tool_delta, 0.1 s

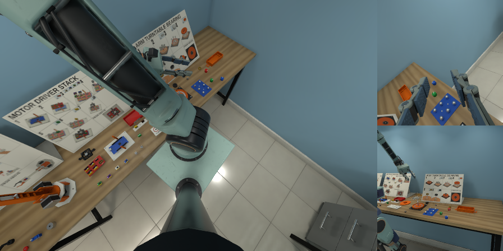R -12 438 452, 88 40 26, 20 18 -96, 44. Base. Camera 735, 0 93 36, 100 0 0

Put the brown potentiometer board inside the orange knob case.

R474488486513489492500
